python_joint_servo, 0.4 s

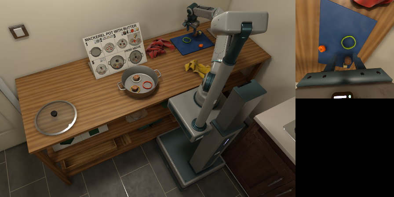R joints 48 58 51 73 -60 66 -101, 665 -273 123, 9 -22 -97, 93 38 0, 52. Torso joints 549. Base. Camera -474 727 1207, 51 -28 -81, -44 -90 3
arm.servo_j([0.834, 1.015, 0.898, 1.282, -1.047, 1.145, -1.761])
arm.gripper.move(0.052)
torso.move(0.549)
base.move(0.000, 0.000, 0.000)

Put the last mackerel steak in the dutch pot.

arm.servo_j([0.763, 1.194, 0.854, 0.897, -1.052, 1.198, -2.014])
